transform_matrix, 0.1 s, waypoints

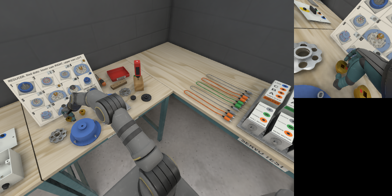R 660 151 16, -8 23 -97, 94 34 0, 29, tips 13 11 91, 13 68 92, 5 37 59. Base. Camera 1 105 669, 52 -47 -71, -67 -75 0
matrix: -0.326 0.942 -0.083 0.660 0.912 0.337 0.233 0.151 0.248 0.001 -0.969 0.016; gripper: 0.029; thumb: 0.013 0.011 0.091; index: 0.013 0.068 0.092; middle: 0.005 0.037 0.059
base: 0.000 0.000 0.000

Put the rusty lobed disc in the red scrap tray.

matrix: -0.316 0.946 -0.077 0.661 0.917 0.325 0.232 0.150 0.245 0.003 -0.970 0.034; gripper: 0.026; thumb: 0.013 0.014 0.090; index: 0.013 0.066 0.091; middle: 0.005 0.037 0.062
base: 0.000 0.001 0.000
